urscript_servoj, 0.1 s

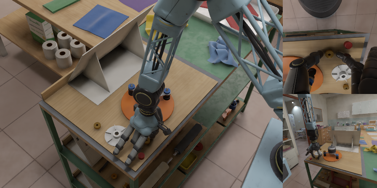R joints 6 41 5 130 -8 9 -70, 539 -8 34, 0 3 -100, 26 96 3, 39, tips 0 -33 176, 30 123 159, 0 30 178, -30 125 157. Torso joints 630. Camera 212 578 1102, 33 -55 -77, -86 -51 0
servoj([0.1094, 0.7173, 0.0831, 2.2606, -0.1371, 0.1644, -1.2175])
rq_move(189)
set_thumb([0.000, -0.033, 0.176])
set_index([0.030, 0.123, 0.159])
set_middle([0.000, 0.030, 0.178])
set_ring([-0.030, 0.125, 0.157])
set_torso([0.630])

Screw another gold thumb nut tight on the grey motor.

servoj([0.1094, 0.7179, 0.0824, 2.2606, -0.1378, 0.1619, -1.2178])
set_index([0.030, 0.125, 0.156])
set_middle([0.000, 0.029, 0.178])
set_ring([-0.030, 0.124, 0.156])
